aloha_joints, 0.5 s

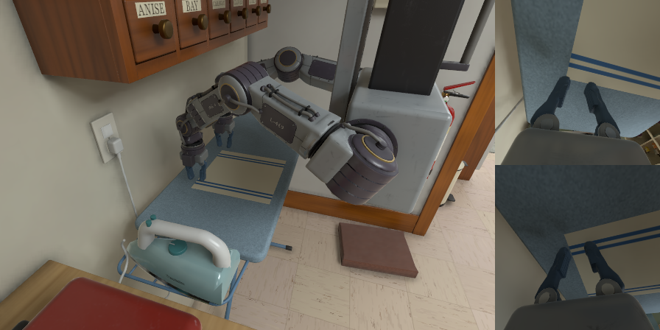R joints 106 5 40 53 57 -41 47, 510 -172 923, 0 0 -100, -99 -11 0, 22. L joints 115 -15 18 63 16 -51 -75, 487 57 923, -1 0 -100, -99 -11 1, 22. Torso joints 495. Base. Camera 54 636 1412, 34 -77 -54, -91 -41 0
[2.010, -0.261, 0.320, 1.105, 0.285, -0.884, -1.314, 0.31, 1.848, 0.084, 0.704, 0.923, 1.003, -0.713, 0.819, 0.30, 0.495, 0.000, 0.000, 0.000]

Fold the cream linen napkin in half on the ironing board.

[1.975, -0.267, 0.308, 1.078, 0.279, -0.870, -1.320, 0.31, 1.819, 0.070, 0.688, 0.887, 0.986, -0.715, 0.818, 0.30, 0.495, 0.000, 0.000, 0.000]
